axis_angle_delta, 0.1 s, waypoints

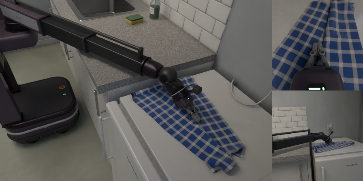R 603 -1078 863, 26 -77 -58, -95 -32 0, 0. Camera 152 -1450 1473, 34 67 -66, 90 -43 3

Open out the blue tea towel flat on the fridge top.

position: -0.1 -1.6 -0.2; rotation: 0.97 0.24 -0.05 0.4; gripper: 0.0
